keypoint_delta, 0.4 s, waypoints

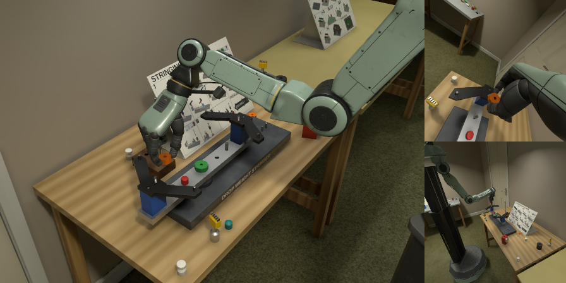R -115 662 835, 0 100 0, -73 0 -69, 14, tips 19 33 148, 20 79 150, 8 54 76, -13 52 68. Base. Camera 895, 0 59 81, 100 -1 0

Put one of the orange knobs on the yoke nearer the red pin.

R475492484489500492511500508t501512497i501488497m500499501r500500499 B500500500
